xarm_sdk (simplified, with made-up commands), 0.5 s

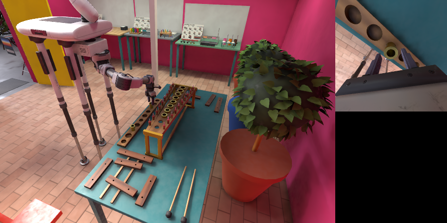R 560 147 80, 1 -1 -100, 82 -57 1, 55. Base. Camera 1175 -1061 933, -29 76 -58, 93 36 1
arm.set_servo_cartesian([560.0, 147.5, 79.6, 179.5, 0.1, 55.2])
arm.set_gripper_position(424)
base.move(0.0, 0.0, 0.0)

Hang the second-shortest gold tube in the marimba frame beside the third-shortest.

arm.set_servo_cartesian([559.0, 147.1, 60.2, 179.5, 0.0, 55.1])
arm.set_gripper_position(192)
base.move(0.1, 0.1, 0.0)
